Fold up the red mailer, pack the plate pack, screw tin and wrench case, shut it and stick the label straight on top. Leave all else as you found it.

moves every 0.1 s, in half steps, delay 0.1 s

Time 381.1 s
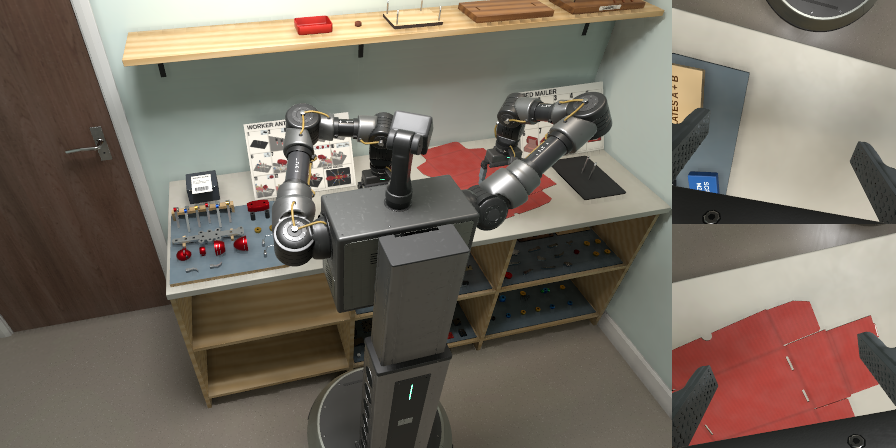C542 R640759595500600500403500474110e671667546 L535761568500600500403500475110e475684562

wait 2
L498500501500496500500
L496500502500490500500
L494500506500484500500
L492502507499480498500
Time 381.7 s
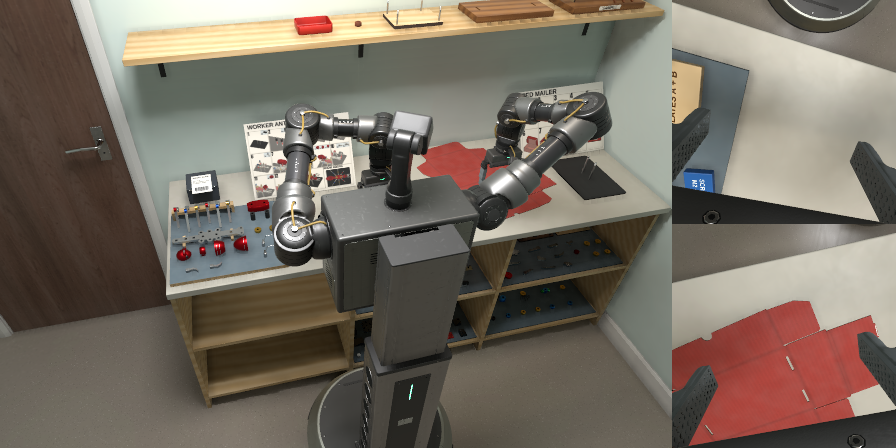C542 R640759595500600500403500474110e671667546 L534761568500600500405500470110e475684562

L491502509499474498500e487498501
L490502510501466497500
L486502512501460497500e483496498
L484504513499454498500
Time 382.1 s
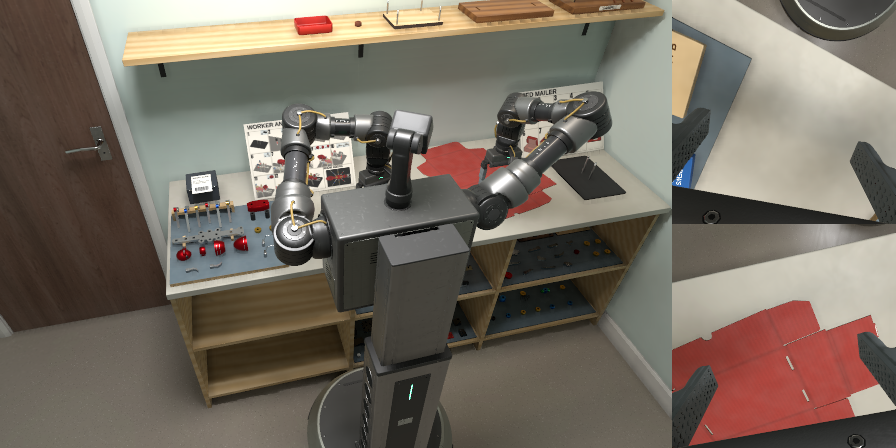C542 R640759595500600499403500474110e671667546 L532762570502600500415501447110e472684562

L482504517498450496500e480498497
L480504518498444496500
L477504520498438496500e474498498
L475504521498434496500
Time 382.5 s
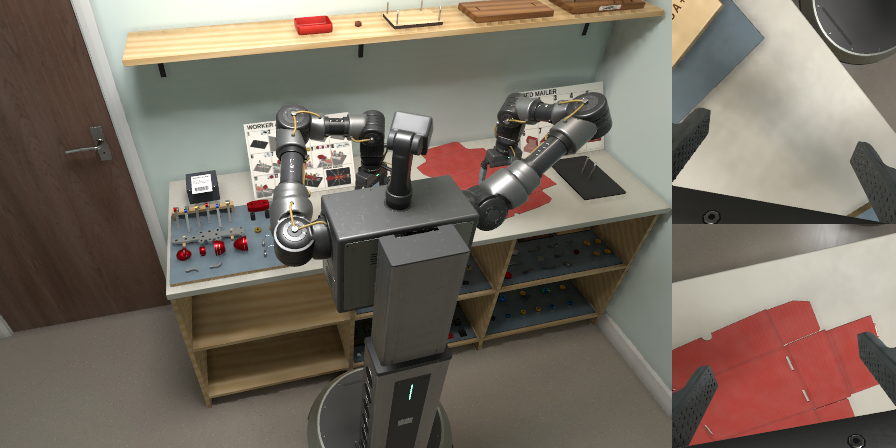C542 R640759595500600500403500474110e671667546 L529762574503600499438502422110e468684562

L473506522498430496500e470498496
L473506522495426496500e470498496
L472504524495422496500e468498495
L468506525495418496500e466502496
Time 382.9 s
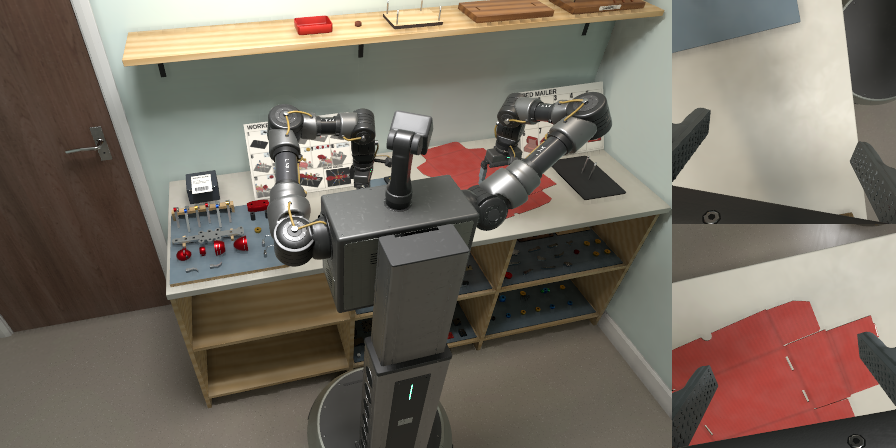C542 R640759595500600500403500474110e671667546 L523763578507600499486500401110e462684561

L465508524495416496500e465504494
L463508525494414494500e462502493
L465508524494412494500e464502493
L461508524493408495500e464502493
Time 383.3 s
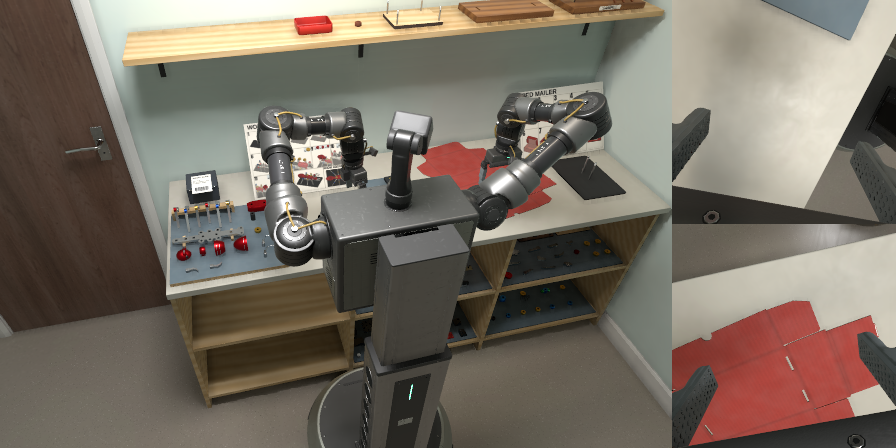C542 R640759595500600500403500474110e671667546 L515765584511599501553495415110e453685560

L461508524490408494500e463504491
L458508523490408494500e462502489
L458508523492408493500e462502489
L457508521490408494500e462502489
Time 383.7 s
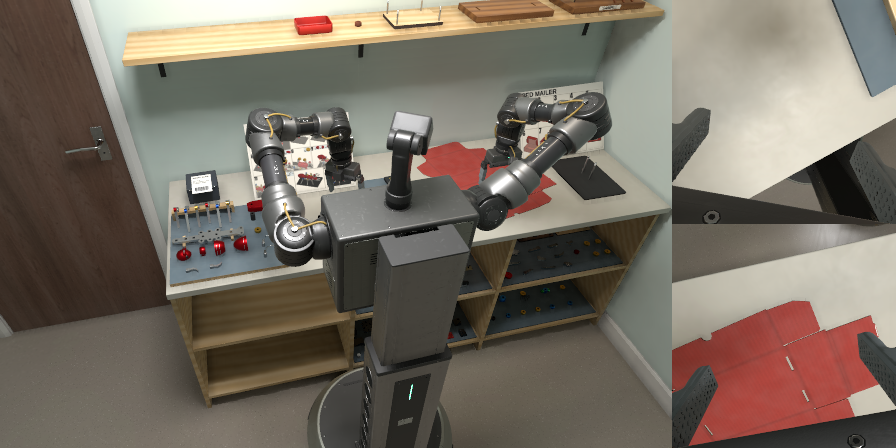C542 R640759595500600499403500474110e671667546 L508767589514599502591488459110e447685559

L459510520489410492500e464504488
L456510520489410492500e465506487
L456508520489410492500e464504485
L457508517489414492500e467504486
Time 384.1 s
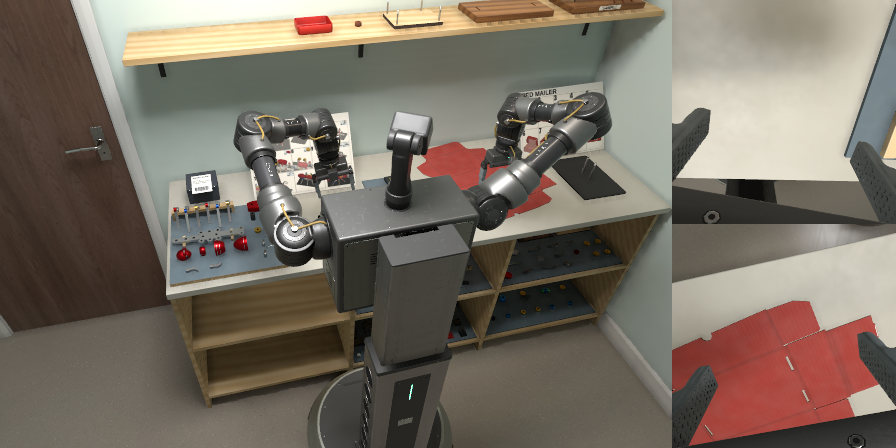C542 R640759595500600499403500474110e671667546 L499769594517598504595482525110e439686556

L456510515487416493500e468504488
L458510514487420493500e470504487
L459510513489422492500e470504487
L461508512489424492500e469504485
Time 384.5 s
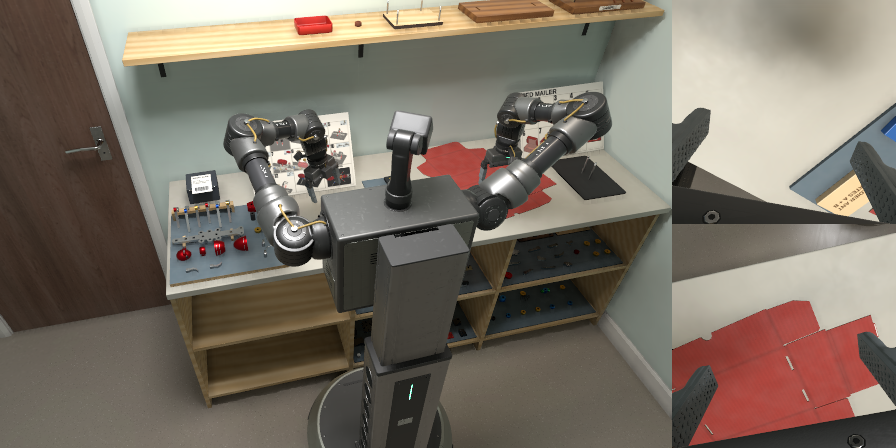C542 R640759595500600500403500474110e671667546 L490771597519598506563483576110e433687553

L462508510488430491500e472504486
L464508509489434492500e474506487
L465508508489438492500e477504487
L470508507490442494500
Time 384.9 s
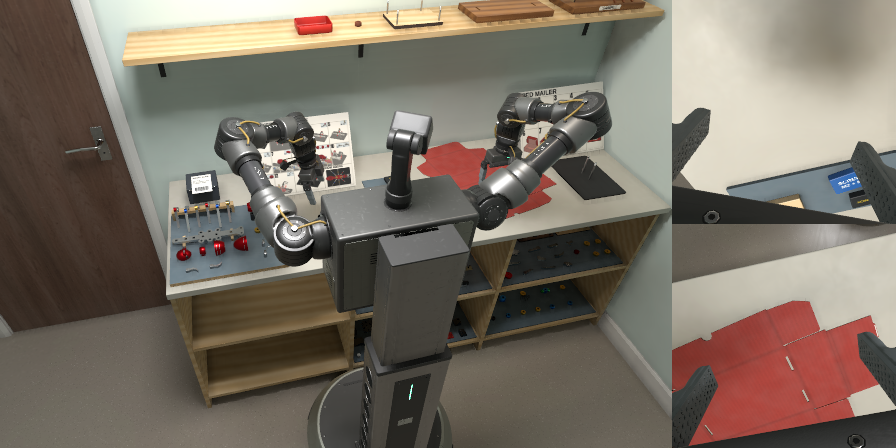C542 R640759595500600499403500474110e671667546 L482773599521597508516488598110e427688551

L472506507492448493500e483502489
L475506505492454493500
L477504504493460495500e485500490
L479504503493466495500
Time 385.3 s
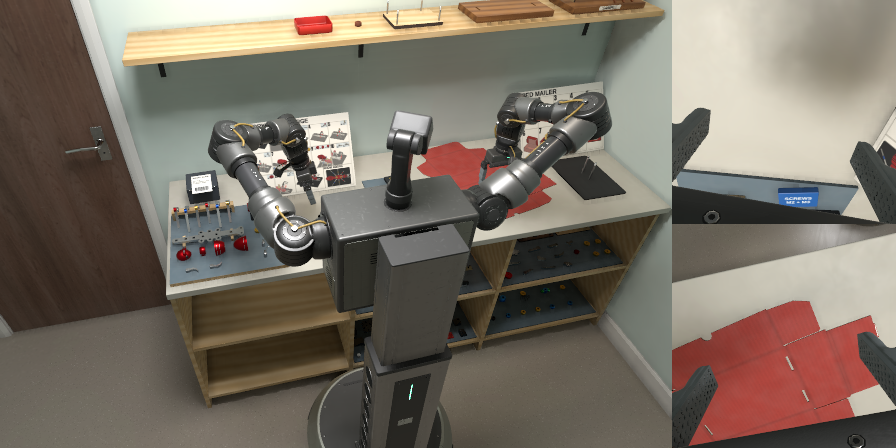C542 R640759595500600500403500474110e671667546 L476774601523597510479495598110e423689548

L483504502495472496500e489500492
L488504502496476497500
L491502500497482499500
L494500501499490498500
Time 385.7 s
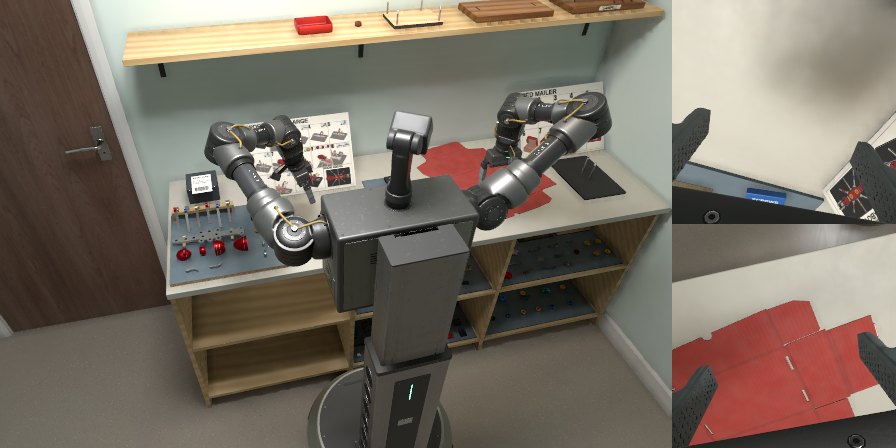C542 R640759595500600500403500474110e671667546 L473775601523597511459499591110e420690547

L497500499499496498500
hold
L500500500
hold
hold
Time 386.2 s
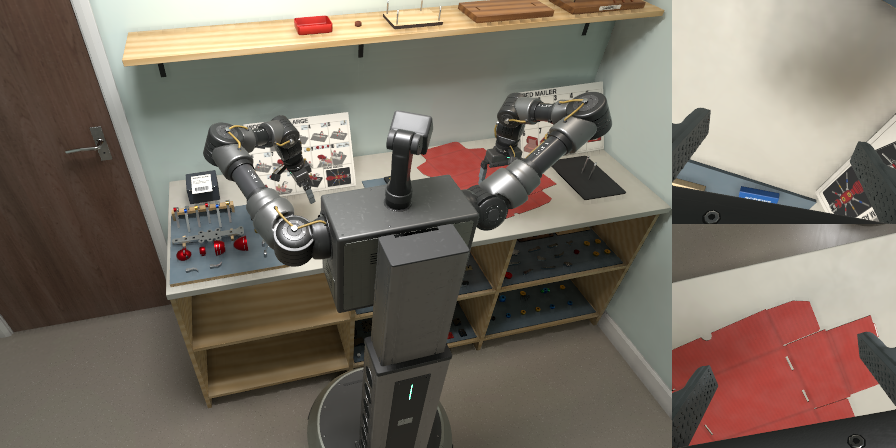C542 R640759595500600500403500474110e671667546 L472775601523597511457500590110e420690546

hold
R501500497
R503502496502500504500
R504506495501502506500
R506510494500502509500
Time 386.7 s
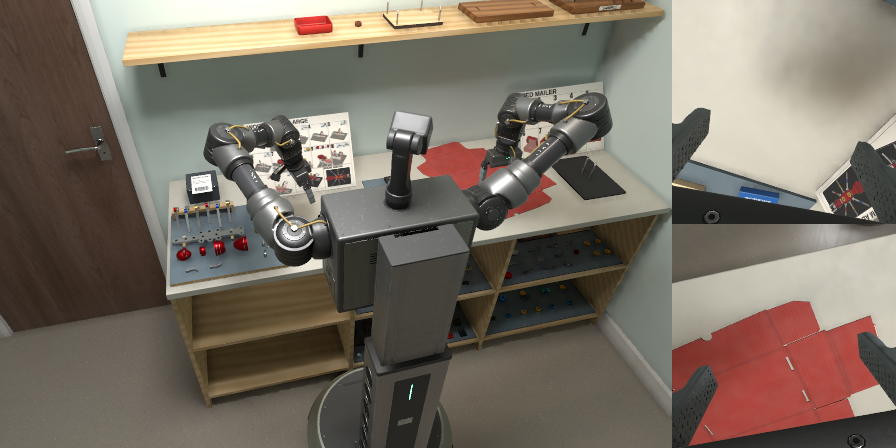C542 R640759594499600500403499474110e672668545 L472775601523597511457500590110e420690546

R508512493501502511500
R505516493503500514500e529530475
R502522492504500516500
R498526492503500519500
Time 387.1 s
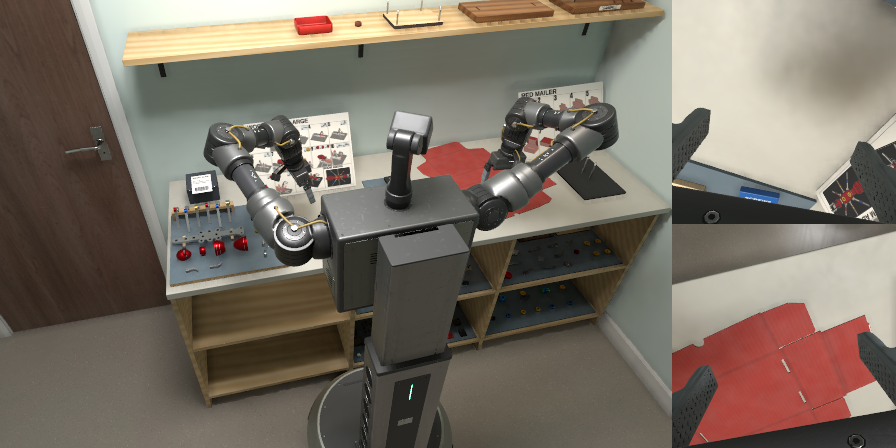C542 R641762593490599502404490475110e679675539 L472775601523597511457500590110e420690547

R493532492503500521500
R484536495504496523500
R473540497505494525500
R458542498506492527500
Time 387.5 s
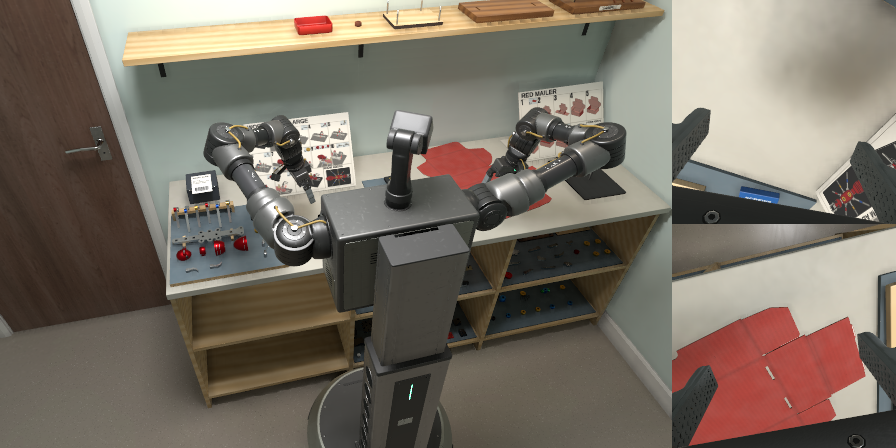C542 R640768592476597504406478474110e685686536 L472775601523597511457500590110e420690547

R444542501507488530500e519592494
R428542506507484533500e514604504
R412540510508480535500
R395536512509476534500e491606530
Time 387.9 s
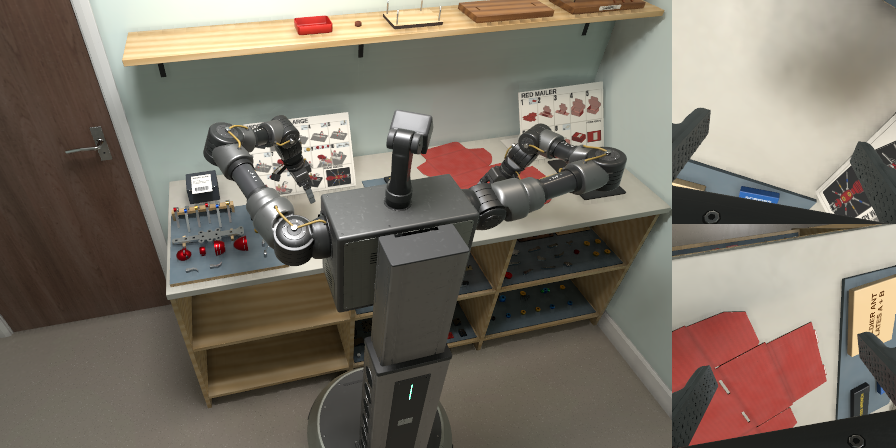C542 R628777592455589505416460465110e689705534 L472775601523597511457500590110e420690547

R378524515513472532500e478600544
R363516516515468531500e465594560
R354510509512466530500e454586569
R352500504511464528500e442572578
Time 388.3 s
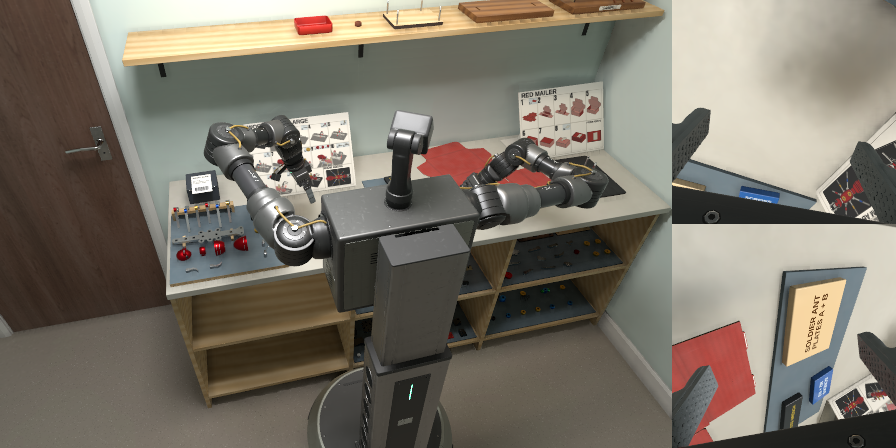C542 R604783595435576501436446446110e685727544 L472775601523597511457500590110e420690547

R348494494511462524500e429558587
R353490485509462516500e420540592
R357486476509460511500e412522597
R365484470510458506500e405504596
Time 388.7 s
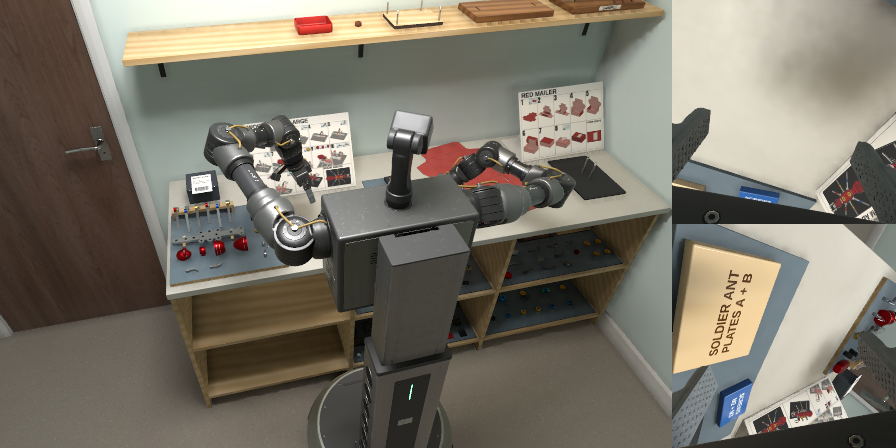C542 R568782594425564484466442426110e666740567 L472775601523597511457500590110e420690546

R373480465513456502500e399484594
R383480462515456498500e394466590
R398482460519456494500e392450582
R413484459522458490500e391436572
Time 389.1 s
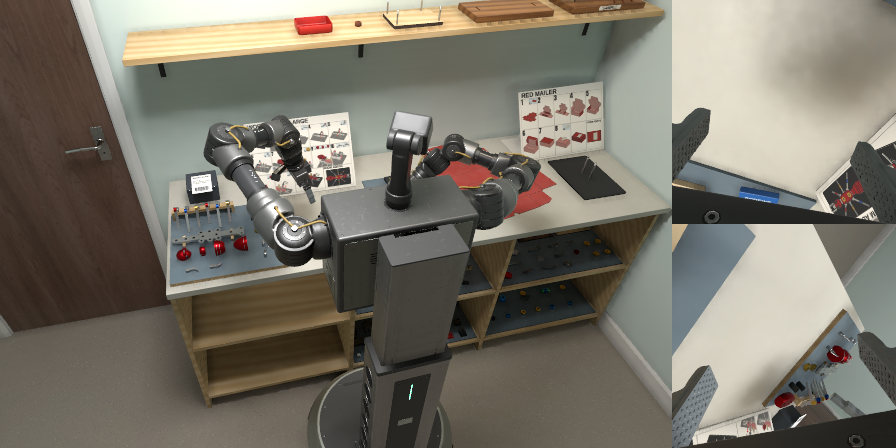C542 R542779587433566467493449414110e644734586 L472775601523597511457500590110e420690546

R429488462524460485500e392422562
R445494471524462482500e395416549 Le502496499
R459498479526464481500e398412538
R472498486528468480500e403406524
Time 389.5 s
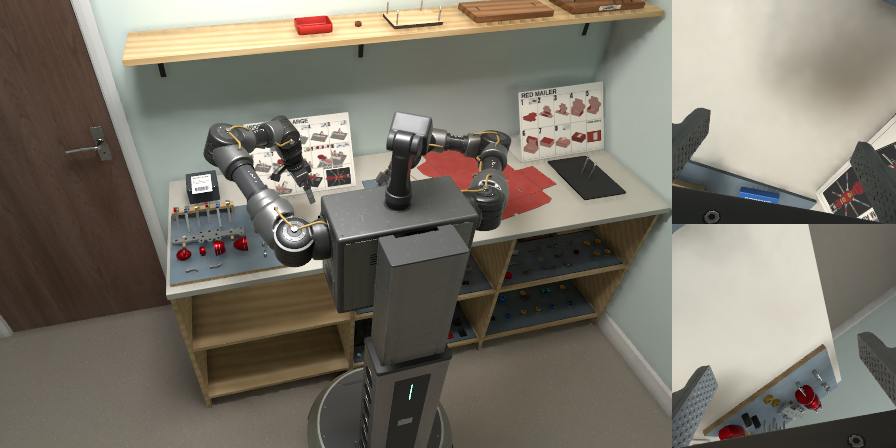C542 R529777580449577462512463408110e627722595 L472775601523597511457500590110e420690546

R483500494529470477500e409404514 Le499502498
R492500502530472476500e413406504
R500500512528478476500e424414494
R503494519527482478500e429412487
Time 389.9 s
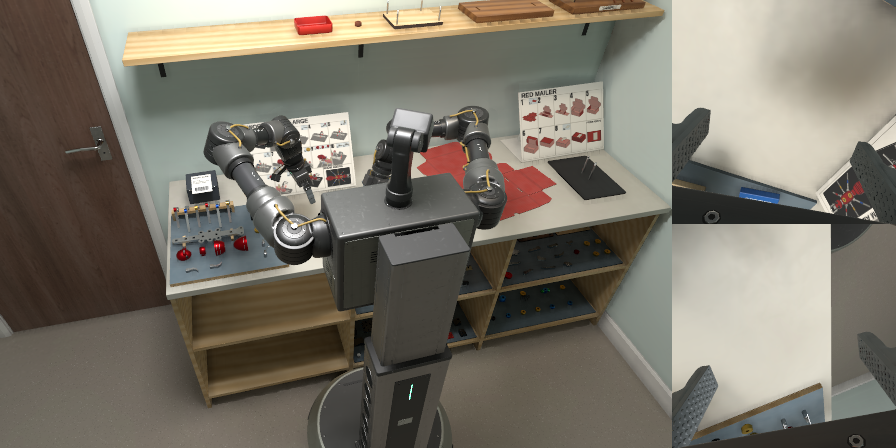C542 R525777578470591470528478407110e608703599 L472776601523597511457500590110e420690547

R510494522527484478500e436420483
R514492525525486479500e444430481
R514492525522488481500e449438478
R512490525519490485500
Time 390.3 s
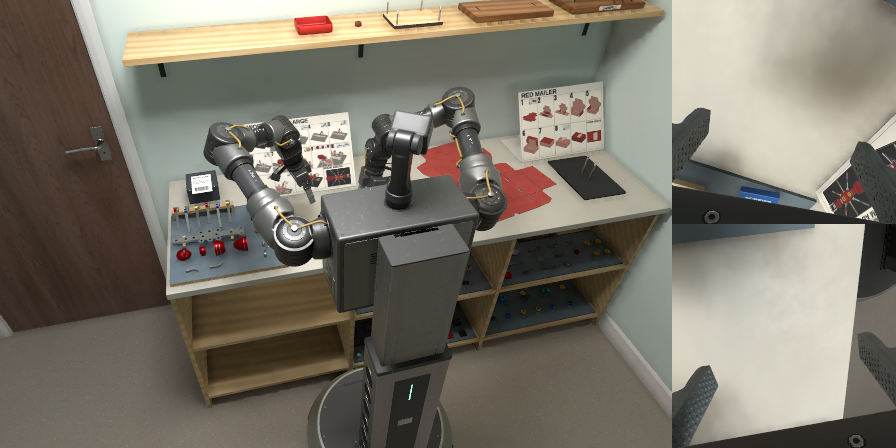C542 R527776583488598485537491408110e594686596 L472775601523597511457500590110e420690546

R513490523517492486500e466458480
R511490519515494490500
R508492514510496492500e478472485
R505494509506498494500
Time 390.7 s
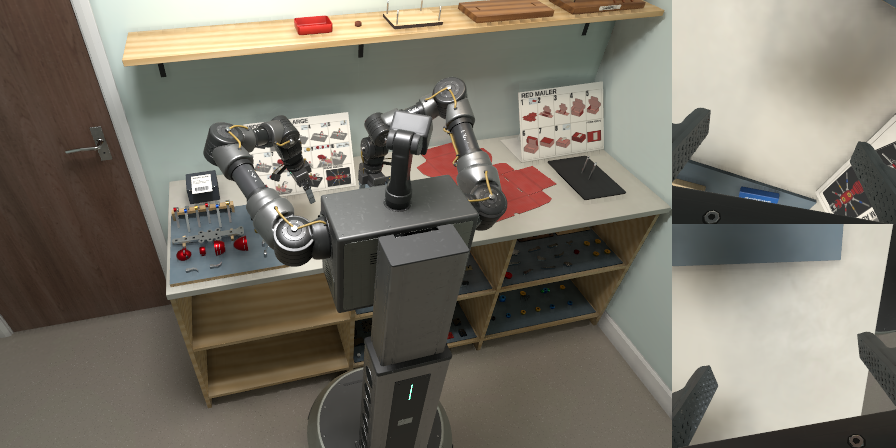C542 R529774588498600497542498409110e587677592 L472775601523597511457500590110e420690546

R503498505
hold
hold
hold
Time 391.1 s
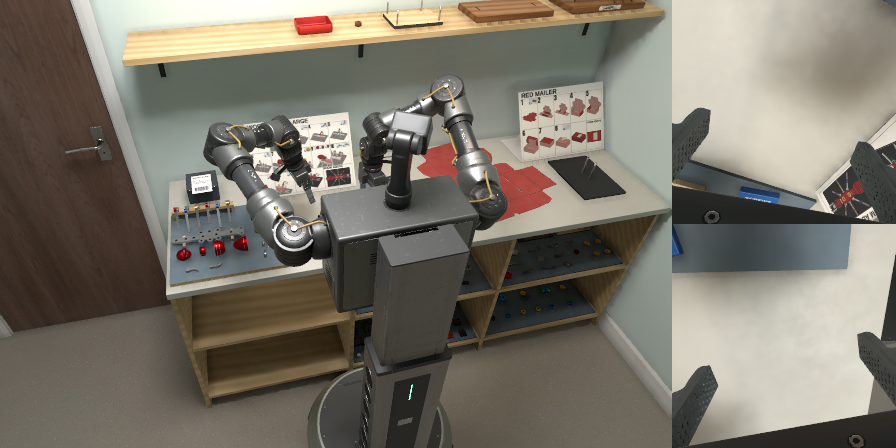C542 R530774589501600500543499410110e585675590 L472775601523597511457500590110e420690546

hold
B500500497
B499500490
B498500482
B497500476
